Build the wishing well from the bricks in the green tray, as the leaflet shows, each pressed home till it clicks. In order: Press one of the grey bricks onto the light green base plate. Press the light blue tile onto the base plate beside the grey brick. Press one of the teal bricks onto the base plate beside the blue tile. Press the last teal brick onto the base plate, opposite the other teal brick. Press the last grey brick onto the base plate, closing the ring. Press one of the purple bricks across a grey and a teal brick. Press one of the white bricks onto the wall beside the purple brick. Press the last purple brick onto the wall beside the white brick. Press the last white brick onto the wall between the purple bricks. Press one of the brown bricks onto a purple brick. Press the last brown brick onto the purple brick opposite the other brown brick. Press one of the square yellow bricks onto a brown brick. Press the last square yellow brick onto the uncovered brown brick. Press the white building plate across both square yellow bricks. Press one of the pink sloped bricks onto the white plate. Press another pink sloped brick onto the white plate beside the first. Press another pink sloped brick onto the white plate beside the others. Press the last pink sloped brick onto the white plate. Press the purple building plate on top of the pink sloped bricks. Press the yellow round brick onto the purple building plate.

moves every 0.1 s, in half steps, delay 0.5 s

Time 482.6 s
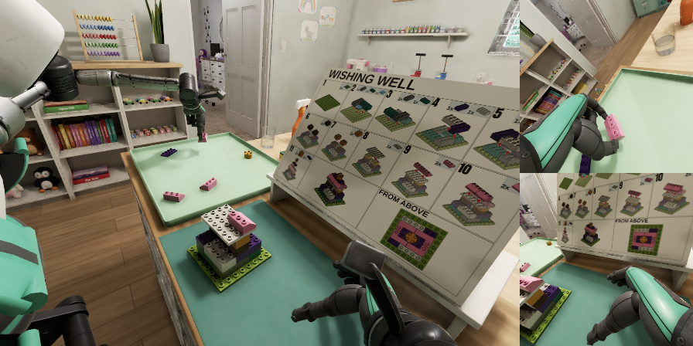C528 R529582303451571550571500570096t515488623i521606624m504606625r487607622l472604602e492533191 L448577458500600501504501400027t515483624i515426625m506455563r490457556l478458550e367521402

L516486436497538500500
L519488437497538500500
L520488438499538498500
L520488438500540500500e489496496
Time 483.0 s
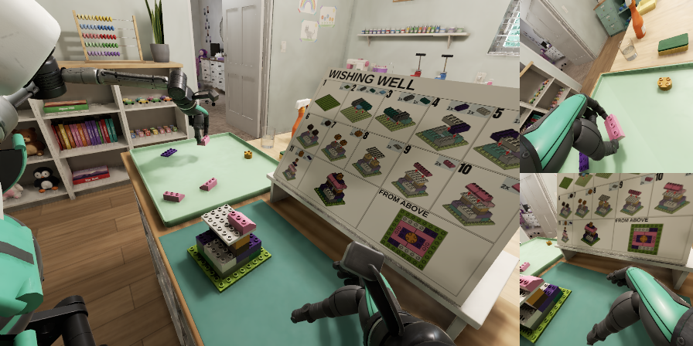C528 R529582303451572549571501570096t515488623i521606624m504606625r487607622l472604602e491534191 L452574445500600501475500403027t515483624i515426625m506455563r490457556l478458550e361521401

L520486438500540500500e492492496
L519486437500538500500
L518486438499538498500
L519488437497538500500
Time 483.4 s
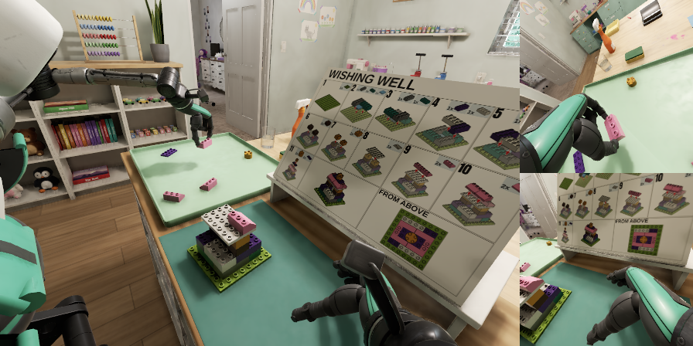C528 R529581303451572550571500570096t515488623i521606624m504606625r487607622l472604602e491534191 L456571431500600500448500414027t515483624i515426625m506455563r490457556l478458550e357522400

L520488438498538501500
L519488440500540500500
L517490441499540498500
L517492444499538498500e507492499
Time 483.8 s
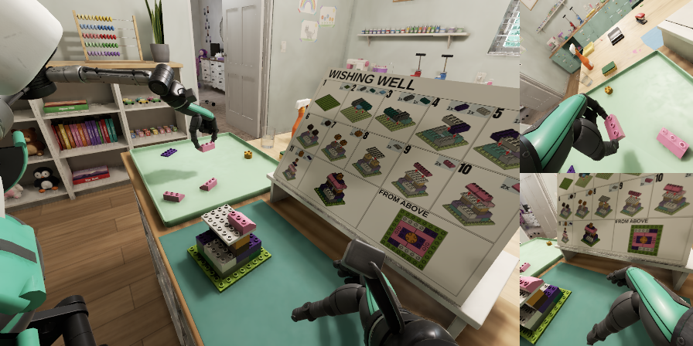C528 R529581303451572549571500570096t515488623i521606624m504606625r487607622l472604602e492533191 L460569418500600501426501433027t515483624i515426625m506455563r490457556l478458550e356521400

L517494446498538501500
L517492446498538501500
L518494445499538498500t500485497i502515497
L518492445499540498500
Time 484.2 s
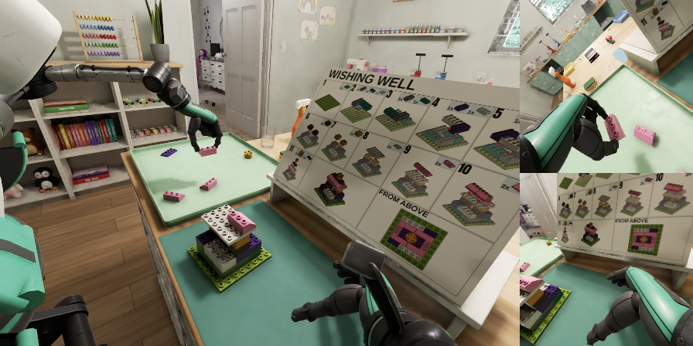C528 R529582303451572549571501570096t515488623i521606624m504606625r487607622l472604602e492533191 L464567406500600501411500454027t515483624i515426625m506455563r490457556l478458550e357521400

L517492444500540500500
L517492446500538500500
L517492446499538498500
L517492446497538500500e534494501
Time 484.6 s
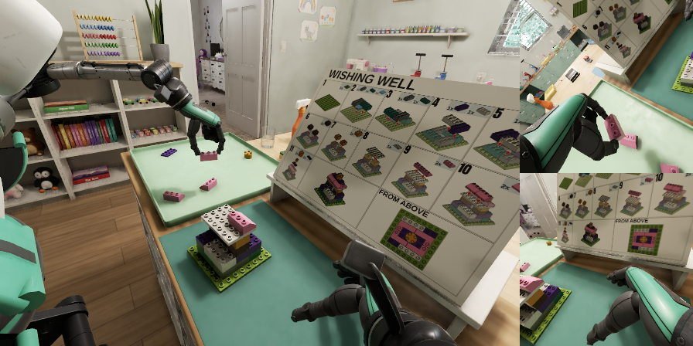C528 R529582303451572549571500570096t515488623i521606624m504606625r487607622l472604602e492533191 L468565393500600500401500485027t515483624i515426625m506455563r490457556l478458550e361519401

L517492444498538501500e537492502
L517492444500538500500e541496501
L517492446500540500500e541500501
L517496446500540500500e544504501
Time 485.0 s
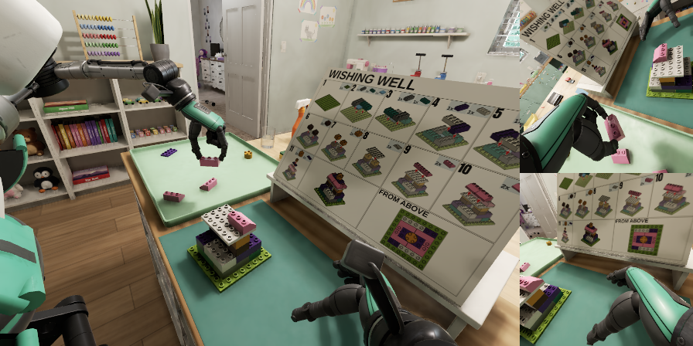C528 R529582303451572549571500570096t515488623i521606624m504606625r487607622l472604602e492533191 L472563381500600501401500514027t514483624i515426625m506455563r490457556l478458550e366519402

L520494444499538498500e547502499
L522494434499534498500e555498495
L526498426500528500500e561496490
L529502427500522500500e561494488
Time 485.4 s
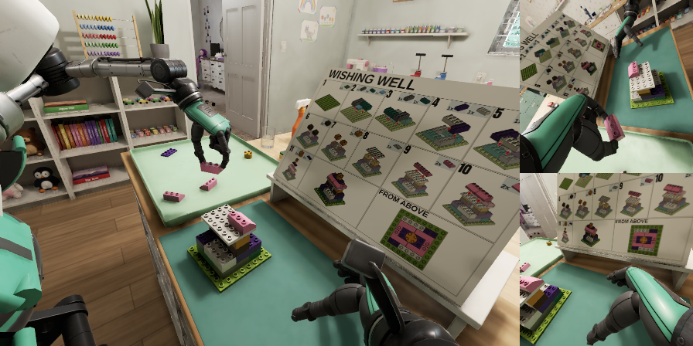C528 R529581303451572550571500570096t515488623i521606624m504606625r487607622l472604602e492533191 L475562371500600500408500538027t514483624i515426625m506455563r490457556l478458550e372518402

L529502434500518500500e557494486
L522508447500512500500e546498487
L518508461500508500500e531500491
L510506474e521500494
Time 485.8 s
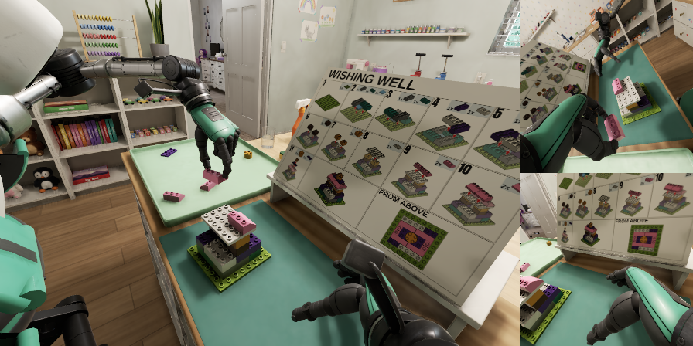C528 R529582303451572549571500570096t515488623i521606624m504606625r487607622l472604602e492534191 L480561358500600500422500563027t514483624i515426625m506455563r490457556l478458550e383518401

Re500500500 L505506486499502498500e510502497
L503504495
hold
hold
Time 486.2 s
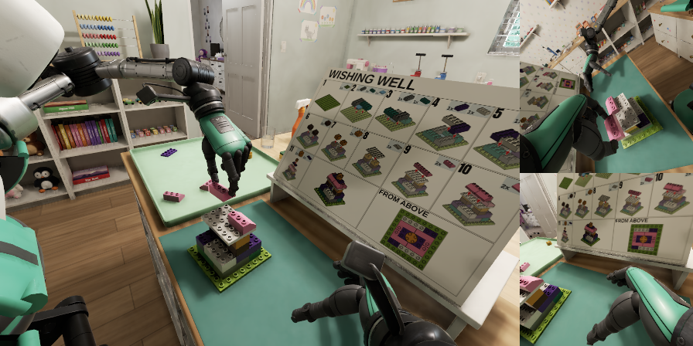C528 R529581303451572550571500570096t515488623i521606624m504606625r487607622l472604602e492533191 L486562343500600501432499573027t514483624i515426625m506455563r490457556l478458550e397517398

hold
hold
hold
L498498501501500502500t501487498i501512498
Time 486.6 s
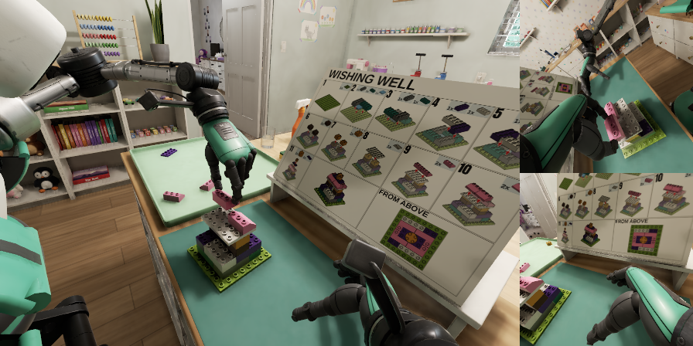C528 R529581303451572550571500570096t515488623i521606624m504606625r487607622l472604602e492533191 L487563340500600500433500574027t514483624i515426625m506455563r490457556l478458550e398517397

L500500500t501488499i501511499
L502504499502502503500t501490499i501510499
L503506500i501510499
L503508500504500502500t501491499
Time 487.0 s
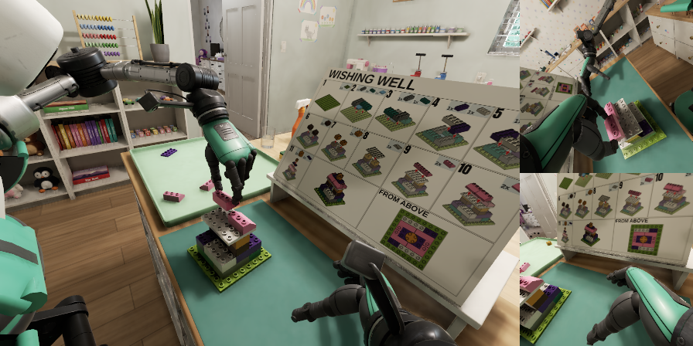C528 R529582303451572549571500570096t515488623i521606624m504606625r487607622l472604602e492533191 L487563340500600500433500574027t514483624i515426625m506455563r490457556l478458550e398517397

L500508500i501509499
L499506498l500500501
L499506498t501492499r500500501
Lt501493499i501507499m500500501
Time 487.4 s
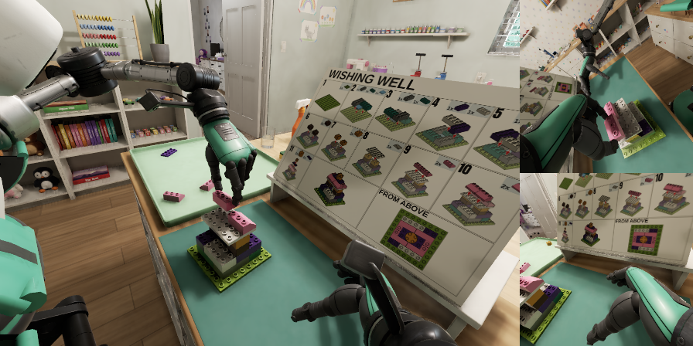C528 R529582303451572549571500570096t515488623i521606624m504606625r487607622l472604602e492533191 L488564340499600502434498575027t515483624i515425626m506455563r490457556l478458550e399517397

L500502500t500495499i500505499m500500502r500501502l501501502
L500502500i501505499m500501503r500501502
L500504500m500501503r500501503l501501502
Lr500501502
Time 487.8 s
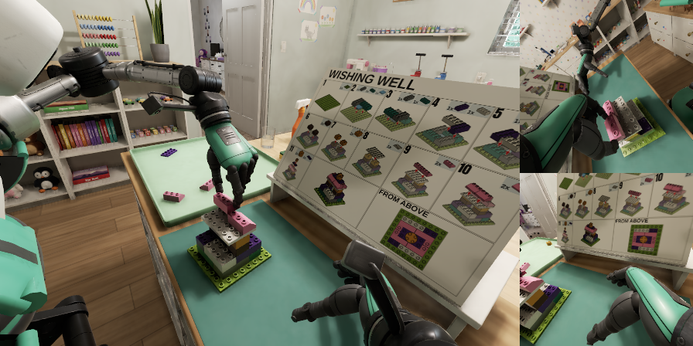C528 R529582303451572550571500570096t515488623i521606624m504606625r487607622l472604602e492533191 L488565340498600503433496575028t515483624i515425626m506455563r490457556l478458551e400517397

L500500500t500493499i500506499
Lt500492499
Lr500500499
Li501507499m500499499
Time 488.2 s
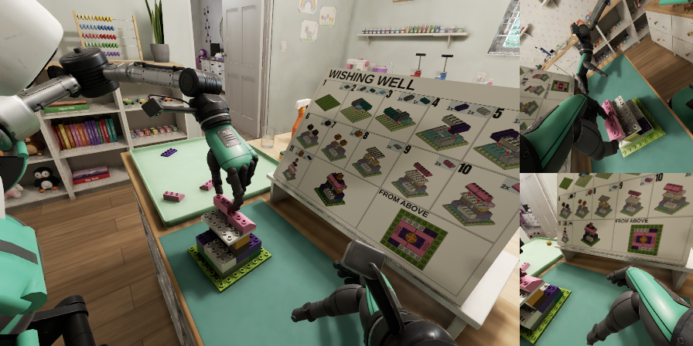C528 R529582303451572549571500570096t515488623i521606624m504606625r487607622l472604602e492533191 L488566340498600503434496575028t515484624i515425626m506456565r490458558l478459553e400517397

hold
hold
L499498498l500500499
Lt501492499i501508499m500500499r500499499
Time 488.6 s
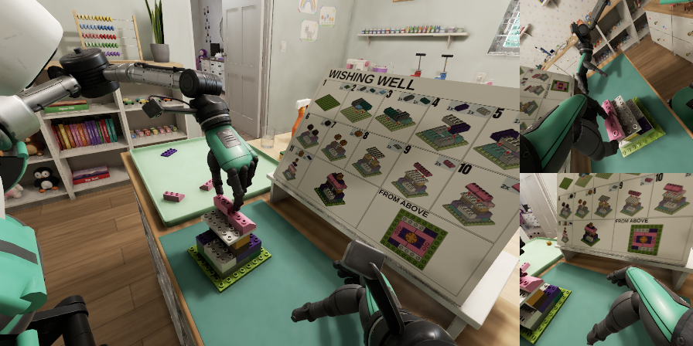C528 R529582303451572549571500570096t515488623i521606624m504606625r487607622l472604602e492533191 L488566340498600503434497575028t515483624i514425625m506456567r490458559l479459554e400518397

hold
hold
L500500497
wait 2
L500500500
hold
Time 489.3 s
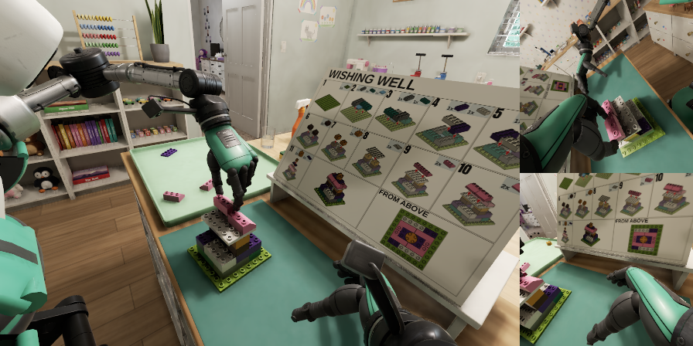C528 R529582303451572549571500570096t515488623i521606624m504606625r487607622l472604602e492533191 L488566340498600503434496575028t515483624i515426625m506455565r490458558l478459553e400517397

hold
Lt500496500i500504500
Lt501500500i499500500
Lt500501500i500499500
Lt500501500i500498500
Lt500502500i501497500
Lt500503500
Lt500504500i500493500m500501503r500501502l500500502
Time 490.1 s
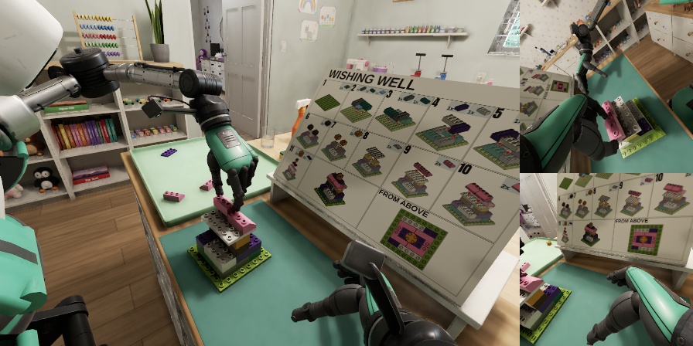C528 R529582303451572549571500570096t515488623i521606624m504606625r487607622l472604602e492533191 L488566340498600503434497575029t515484624i515426626m506455565r490458558l478459553e400517397

Lt500502500i500493500m500501506r500502503l500500503
Li500493500m500501507r500501503l500501503
Lm500500506l500500503
Lr500500502
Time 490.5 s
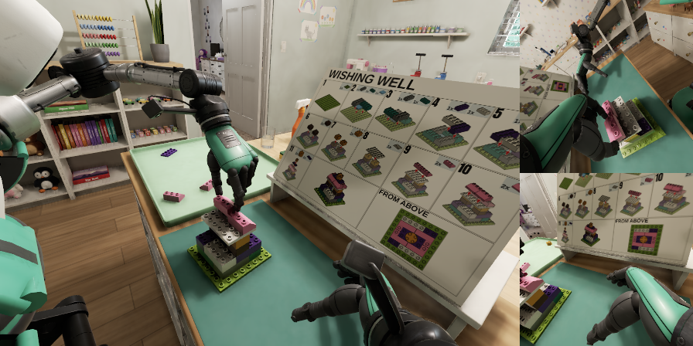C528 R529582303451572549571500570096t515488623i521606624m504606625r487607622l472604602e492533191 L488566340498600503434497575031t515486624i515424625m506455565r490458558l478459553e400517397

Ll500500502
L500498500m500500501r500500502
L500496500i500500499r500500502
L500494500i500501500r500500502l501500501
